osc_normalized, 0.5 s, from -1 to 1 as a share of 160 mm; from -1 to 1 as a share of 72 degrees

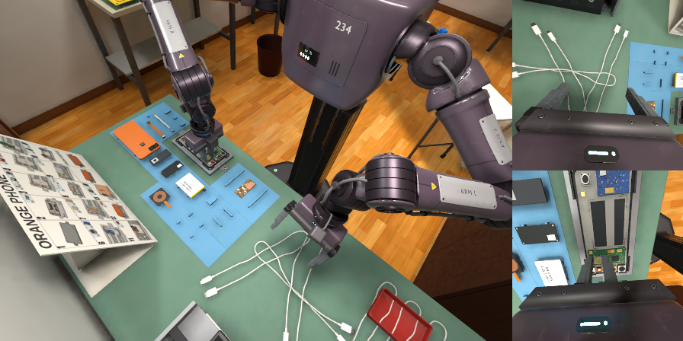R 389 -171 34, 1 0 -100, -100 -1 -1, 18. L 451 224 125, 39 -15 -91, -3 -99 15, 110. Base. Camera 676 269 719, -43 -35 -83, -69 72 6

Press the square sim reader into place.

[0.085, 0.004, 0.004, 0.000, 0.000, 0.000, 0.68, 0.000, 0.000, 0.000, 0.000, 0.000, 0.000, -1.00, 0.000, 0.000, 0.000]
